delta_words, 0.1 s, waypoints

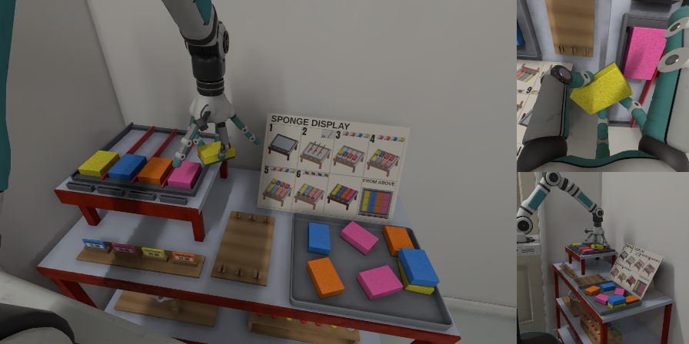R -95 360 547, 0 100 -1, -54 1 84, 54, tips 0 -35 146, 110 -36 132, 21 29 146, -21 28 147, -107 -35 135. Base. Camera 596, 3 62 78, 100 -5 0

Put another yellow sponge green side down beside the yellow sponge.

R left 58 up 1 away 14 ccw 9t500501500i500500500m501499500r500499500l496499496 B500500500
